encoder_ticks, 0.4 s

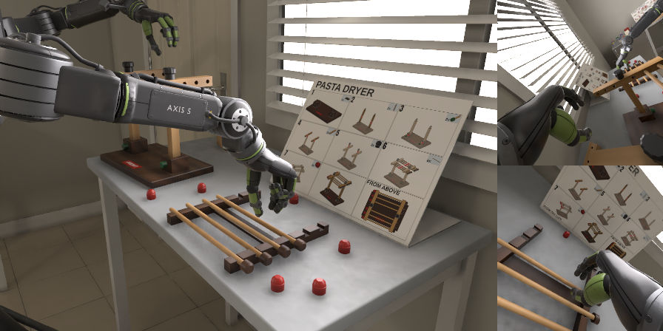R joints 80 64 -96 81 85 -38 5, 567 -386 60, -1 0 -100, 97 25 -1, 23, tips 15 28 125, 23 66 126, 6 66 125, -10 40 66, -22 39 60. L joints 102 70 -86 102 125 -48 -30, 502 220 337, 24 -34 -91, -52 75 -42, 46, tips 15 -16 124, 23 -77 125, 6 -77 125, -10 -40 66, -21 -39 59. Torso joints 470. Base. Camera 257 -1054 401, 35 88 -33, 93 -37 0
2953,2773,960,2969,3018,1614,2102,23,15,28,125,23,66,126,6,66,125,-10,40,66,-22,39,60,3212,2849,1070,3211,3466,1505,1704,46,15,-16,124,23,-77,125,6,-77,125,-10,-40,66,-21,-39,59,470,0,0,2048

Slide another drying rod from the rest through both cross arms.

2943,2774,962,2959,3021,1629,2087,23,15,27,125,23,67,125,6,66,125,-10,40,66,-21,39,60,3212,2849,1070,3211,3466,1505,1704,46,15,-17,124,23,-78,125,6,-77,125,-10,-40,66,-21,-40,58,470,0,0,2048
